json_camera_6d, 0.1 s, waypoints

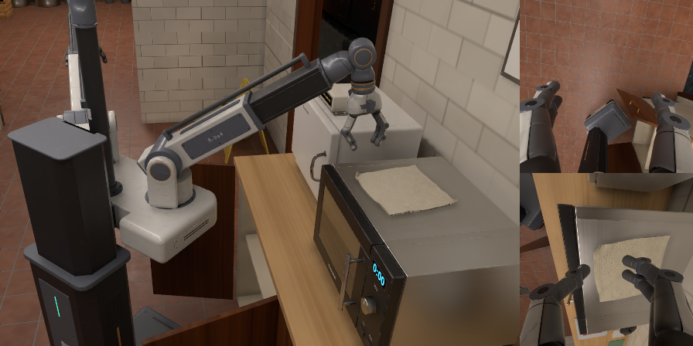R 283 -83 1346, 13 86 49, 95 -25 19, 45, tips 0 -32 145, 12 30 146, -12 30 146. L -718 -464 2069, -9 75 66, 96 -11 26, 126, tips 0 74 145, 12 -73 147, -12 -73 146. Camera 1896, 4 -86 -50
{"right": {"position": [0.283, -0.083, 1.346], "rotation": [-0.287, -0.437, 0.852, 0.949, -0.251, 0.191], "gripper": 0.045, "thumb": [0.000, -0.032, 0.145], "index": [0.012, 0.030, 0.146], "middle": [-0.012, 0.030, 0.146]}, "left": {"position": [-0.718, -0.464, 2.069], "rotation": [-0.269, -0.658, 0.704, 0.959, -0.111, 0.262], "gripper": 0.126, "thumb": [0.000, 0.074, 0.145], "index": [0.012, -0.073, 0.147], "middle": [-0.012, -0.073, 0.146]}}

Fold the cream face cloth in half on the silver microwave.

{"right": {"position": [0.292, -0.066, 1.346], "rotation": [-0.074, -0.472, 0.879, 0.993, -0.115, 0.022], "gripper": 0.045, "thumb": [0.000, -0.032, 0.145], "index": [0.012, 0.030, 0.146], "middle": [-0.012, 0.030, 0.146]}, "left": {"position": [-0.718, -0.464, 2.069], "rotation": [-0.269, -0.658, 0.704, 0.959, -0.111, 0.262], "gripper": 0.126, "thumb": [0.000, 0.074, 0.145], "index": [0.012, -0.073, 0.147], "middle": [-0.012, -0.073, 0.146]}}
